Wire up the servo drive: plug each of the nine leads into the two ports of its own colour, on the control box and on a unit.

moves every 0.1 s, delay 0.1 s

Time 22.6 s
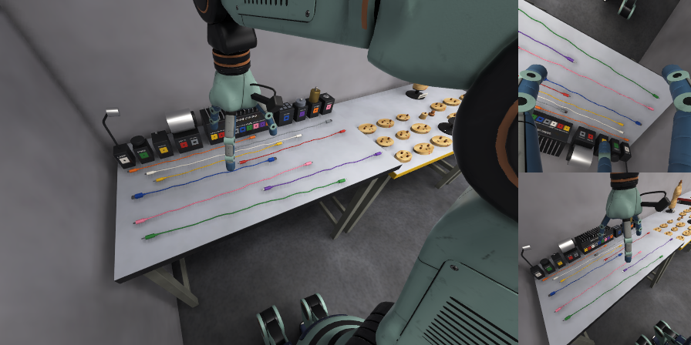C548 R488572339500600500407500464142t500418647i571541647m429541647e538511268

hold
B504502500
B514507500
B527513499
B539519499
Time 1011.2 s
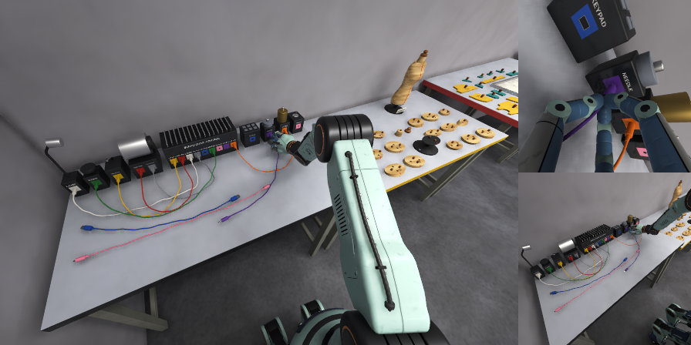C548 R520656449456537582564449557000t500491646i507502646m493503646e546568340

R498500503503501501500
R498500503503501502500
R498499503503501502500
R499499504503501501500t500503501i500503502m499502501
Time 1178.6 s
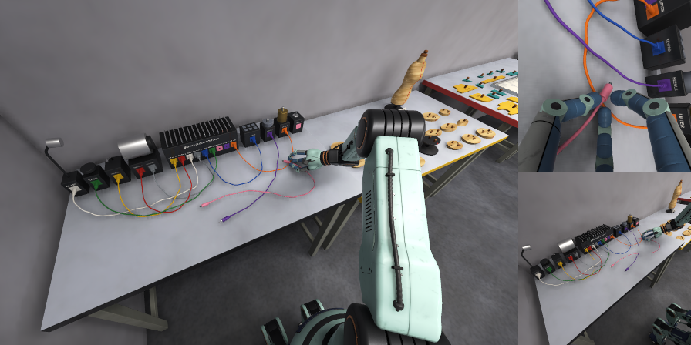C548 R539662417427554541519458589014t500487646i515508647m488507647e567562337

R500503500
hold
R500501500
hold
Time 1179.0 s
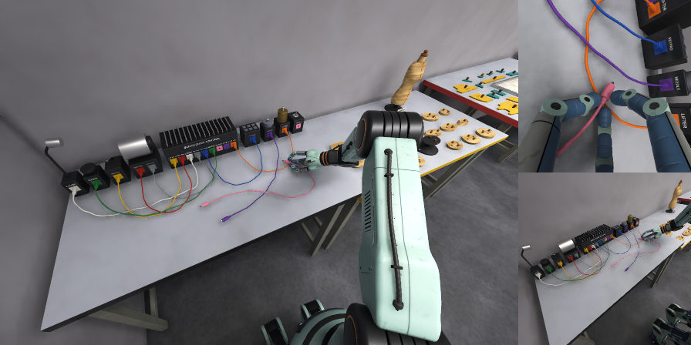C548 R539663417427554541519458589014t500487646i515508647m488507647e567563337

hold
Rt500505500i492496500m505497500
hold
hold
Rt500504500m504498499
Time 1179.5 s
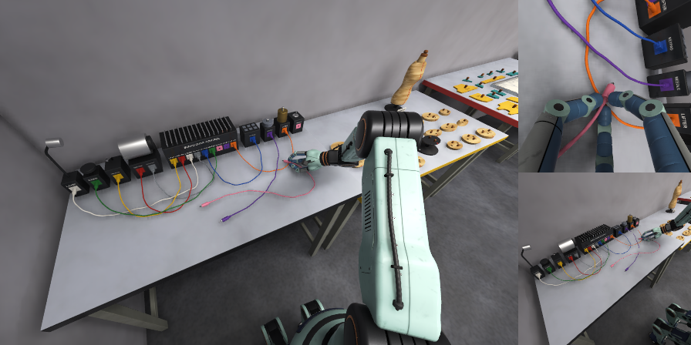C548 R539663417427554541519458589007t500489647i510506647m490505647e567563337

Rt500506499m507497497
Rt500508498m509495496
Rt500508497i499498499m510493495
Rt500507496i498497498m511491493
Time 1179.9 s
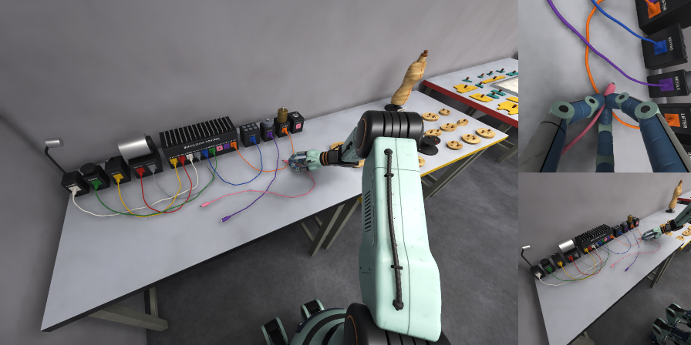C548 R539663417427554541519458589003t500492648i507505647m491506648e567563337

Rt500506495m512489491
hold
hold
hold
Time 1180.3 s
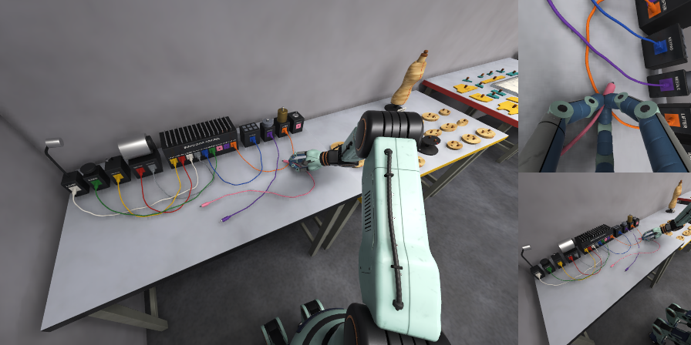C548 R539663417427554541519458589001t500491647i507503646m492505647e567563337

R500499500
R500496500
R500493500
R501491500501501502500
R501490500502502504500
